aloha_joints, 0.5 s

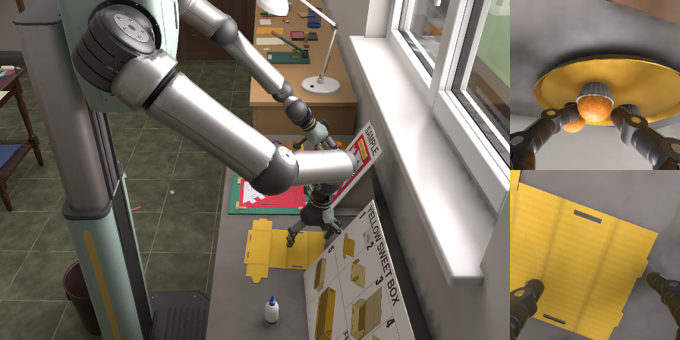R joints 50 11 -83 58 -65 -23 110, 470 -29 36, -11 12 -99, 95 30 -7, 100, tips 0 -60 145, 23 103 129, 0 58 147, -23 103 129. L joints 35 49 -79 66 -5 -22 2, 608 432 35, 61 10 -79, -16 99 0, 29, tips 0 24 145, 23 -99 132, 0 -22 146, -23 -101 130. Torso joints 880. Base. Camera 294 -985 963, 2 81 -58, 100 -3 -1
[0.615, 0.861, -1.380, 1.154, -0.094, -0.392, 0.033, 0.23, 0.000, 0.024, 0.145, 0.023, -0.099, 0.132, 0.000, -0.022, 0.146, -0.023, -0.101, 0.130, 0.866, 0.190, -1.451, 1.009, -1.141, -0.394, 1.925, 0.79, 0.000, -0.060, 0.145, 0.023, 0.103, 0.129, 0.000, 0.058, 0.147, -0.023, 0.103, 0.129, 0.880, 0.000, 0.000, 0.000]

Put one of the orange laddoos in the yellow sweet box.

[0.618, 0.933, -1.362, 1.284, -0.126, -0.450, 0.049, 0.17, 0.000, 0.022, 0.145, 0.023, -0.103, 0.129, 0.000, -0.018, 0.146, -0.023, -0.102, 0.130, 0.875, 0.148, -1.456, 0.932, -1.127, -0.377, 1.893, 0.79, 0.000, -0.060, 0.145, 0.023, 0.103, 0.129, 0.000, 0.057, 0.147, -0.023, 0.103, 0.129, 0.880, 0.000, 0.000, 0.000]
